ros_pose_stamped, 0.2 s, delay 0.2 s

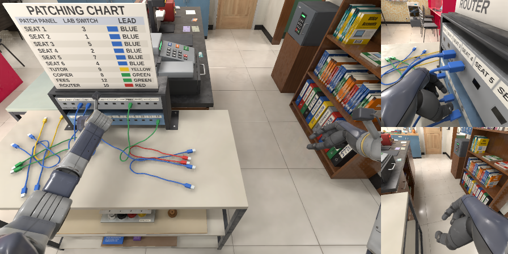R 458 -371 1058, 28 45 -85, 85 -53 0, 15, tips 15 25 124, 15 68 125, 6 43 74, -10 40 66, -22 39 59. L 696 430 895, 64 1 -76, 2 -100 0, 12, tips 15 -28 124, 15 -67 125, 7 -43 74, -10 -41 66, -21 -39 60. Base. Head 0 47. Camera 113 0 1494, 68 0 -73, 0 -100 0
right_pose: {position: {x: 0.4583, y: -0.3709, z: 1.0584}, orientation: {x: -0.841, y: -0.464, z: -0.243, w: 0.134}}
right_gripper: {position: 0.0151}
right_thumb: {thumb_x: 0.0154, thumb_y: 0.0254, thumb_z: 0.1244}
right_index: {index_x: 0.0153, index_y: 0.0679, index_z: 0.1255}
right_middle: {middle_x: 0.0061, middle_y: 0.0430, middle_z: 0.0739}
right_ring: {ring_x: -0.0098, ring_y: 0.0402, ring_z: 0.0658}
right_little: {little_x: -0.0215, little_y: 0.0391, little_z: 0.0592}
left_pose: {position: {x: 0.6960, y: 0.4297, z: 0.8950}, orientation: {x: -0.939, y: -0.008, z: -0.343, w: 0.001}}
left_gripper: {position: 0.0122}
left_thumb: {thumb_x: 0.0153, thumb_y: -0.0280, thumb_z: 0.1243}
left_index: {index_x: 0.0147, index_y: -0.0672, index_z: 0.1252}
left_middle: {middle_x: 0.0066, middle_y: -0.0432, middle_z: 0.0743}
left_ring: {ring_x: -0.0101, ring_y: -0.0405, ring_z: 0.0658}
left_little: {little_x: -0.0210, little_y: -0.0387, little_z: 0.0596}
base: {forward: 0.0000, left: 0.0000, turn_left: 0.000}
head: {pan: -0.001, tilt: 0.820}

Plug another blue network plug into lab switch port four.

right_pose: {position: {x: 0.4582, y: -0.3712, z: 1.0584}, orientation: {x: -0.841, y: -0.464, z: -0.243, w: 0.134}}
right_thumb: {thumb_x: 0.0155, thumb_y: 0.0253, thumb_z: 0.1244}
right_index: {index_x: 0.0151, index_y: 0.0672, index_z: 0.1251}
right_middle: {middle_x: 0.0061, middle_y: 0.0431, middle_z: 0.0740}
right_ring: {ring_x: -0.0098, ring_y: 0.0401, ring_z: 0.0658}
right_little: {little_x: -0.0213, little_y: 0.0392, little_z: 0.0592}
left_pose: {position: {x: 0.6685, y: 0.4127, z: 0.9247}, orientation: {x: -0.939, y: -0.007, z: -0.343, w: 0.000}}
left_gripper: {position: 0.0187}
left_thumb: {thumb_x: 0.0142, thumb_y: -0.0215, thumb_z: 0.1242}
left_index: {index_x: 0.0137, index_y: -0.0662, index_z: 0.1248}
left_middle: {middle_x: 0.0061, middle_y: -0.0436, middle_z: 0.0738}
left_ring: {ring_x: -0.0102, ring_y: -0.0403, ring_z: 0.0659}
left_little: {little_x: -0.0207, little_y: -0.0387, little_z: 0.0597}
base: {forward: 0.0002, left: -0.0001, turn_left: 0.000}
head: {pan: -0.004, tilt: 0.819}
